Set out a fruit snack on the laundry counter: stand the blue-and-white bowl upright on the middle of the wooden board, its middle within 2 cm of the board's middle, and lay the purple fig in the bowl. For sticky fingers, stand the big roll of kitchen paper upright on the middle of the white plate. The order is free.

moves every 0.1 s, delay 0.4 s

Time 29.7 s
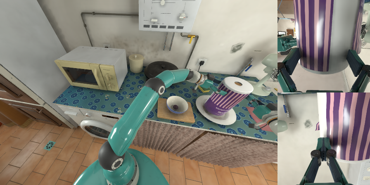C546 R654599330520516597402500520000e591576224 L629599351593523471530500595096e517574326

R496507501 L501508496
R498506502500500500500 L502507496500502500500
hold
hold
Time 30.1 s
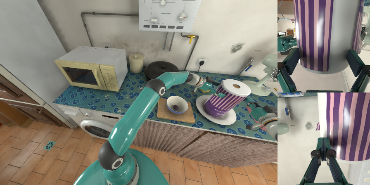C546 R655603330520516597402500521000e592578225 L629603351593523471530500595096e518575326

hold
R500499497 L496500500
R504499492 L491500505
R507498486 L486498511
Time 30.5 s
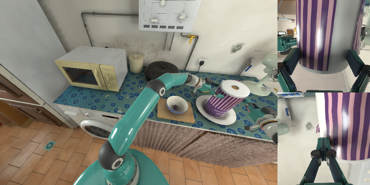C546 R655605330521515597402500521000e593579225 L630605351593522471530500595096e518577327

R508495480 L482495513
R508492471 L474492516
R508490464 L468490519
R507490465 L470489518
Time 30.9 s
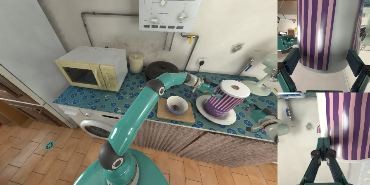C546 R656606328520516597402500521000e593579224 L627606352593522469531500595096e518577327

R505493473 L477492514
R503496486 L487496508
hold
L499498499
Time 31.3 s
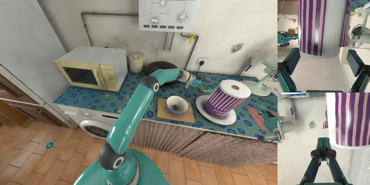C546 R660603315521516597402500521000e595574216 L616603360593522469531500595096e511574330

hold
R499498498500500500530
R501497491
R502497483500500500540
R502496477500500499540
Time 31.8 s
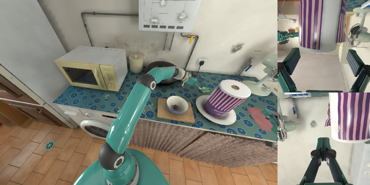C546 R661602310520516597402500521000e595571211 L612602363592522469532500595096e507573332

R502495475500500500540
R503495477500500500540
R502497481500500500540
R500498490500500500540
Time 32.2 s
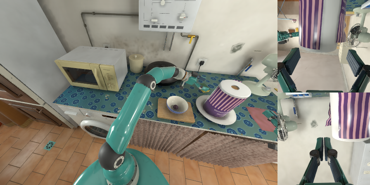C546 R662602306520516597402500521007e595570209 L612602363592522469532500595096e507573332

R500498497500500500536
hold
hold
hold
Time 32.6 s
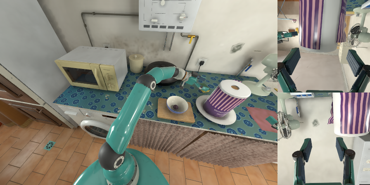C546 R663601296521516597402500521068e595567202 L612602363592522469532500595096e507573332

R499497499
hold
hold
hold
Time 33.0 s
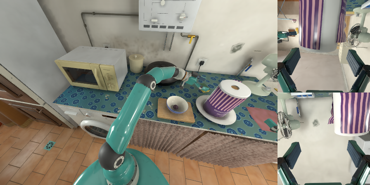C546 R663601296521516597402500521096e595567202 L612602363592522469532500595096e507573332

hold
hold
hold
hold
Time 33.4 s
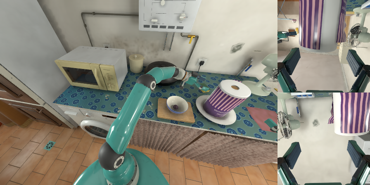C546 R663601296521516597402500521096e595567202 L612602363592522469532500595096e507573332

hold
hold
hold
hold
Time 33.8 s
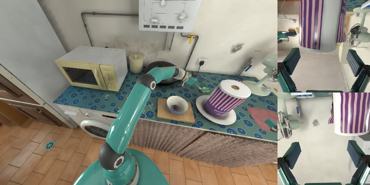C546 R663601296521516597402500521096e595567202 L612602363592522469532500595096e507573332

done
